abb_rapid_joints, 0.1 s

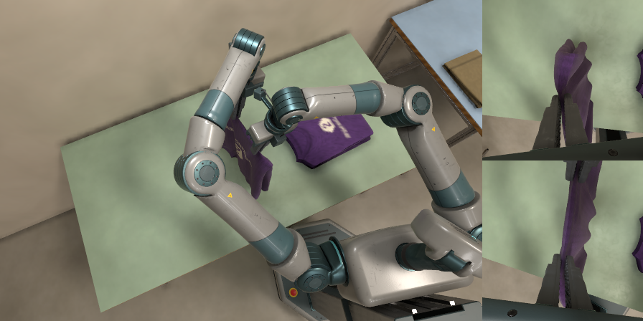R joints 118 -18 -74 69 -69 89 -104, 440 318 396, 2 28 -96, 30 -92 -26, 8. L joints 137 37 -122 82 -59 111 54, 574 360 396, -18 21 -96, 30 -92 -26, 7. Torso joints 634. Base. Camera 118 401 1234, 33 -3 -94, -19 -98 -3
T_ROB_R: MoveAbsJ [118.1,-17.7,-73.7,68.5,-69.2,89.4,-104.1], vmax, fine, tool0;
T_ROB_R: g_MoveTo 8.2;
T_ROB_L: MoveAbsJ [136.7,37.1,-121.9,81.8,-59.4,110.8,53.6], vmax, fine, tool0;
T_ROB_L: g_MoveTo 7.3;
Set_torso [633.8];
Set_base [0.0,0.0,0.0];

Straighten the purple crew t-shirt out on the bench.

T_ROB_R: g_MoveTo 8.0;
T_ROB_L: g_MoveTo 7.8;
Set_base [0.0,-0.1,0.0];
